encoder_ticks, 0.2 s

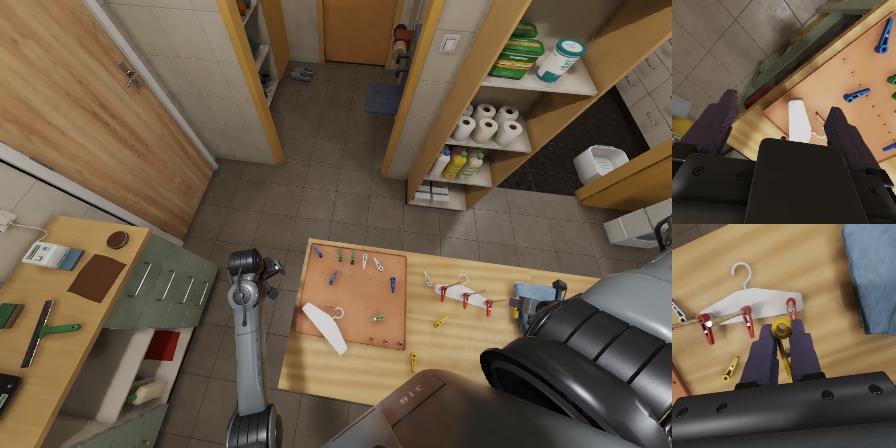R joints -39 89 -78 97 39 -18 -48, -54 -611 212, 18 -20 -96, -75 -66 0, 18. L joints 8 -3 -19 92 -1 -100 21, 453 96 266, 0 0 -100, 0 -100 0, 94. Torso joints 772. Base. Camera 211 -30 1042, 35 -21 -91, -51 -86 0
1602,3060,1160,3150,2496,1845,1502,18,2134,2015,1828,3093,2031,911,2287,94,772,0,0,2048

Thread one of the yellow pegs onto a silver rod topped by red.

1606,3056,1164,3125,2485,1853,1520,9,2134,2015,1828,3093,2031,911,2287,94,772,0,0,2048
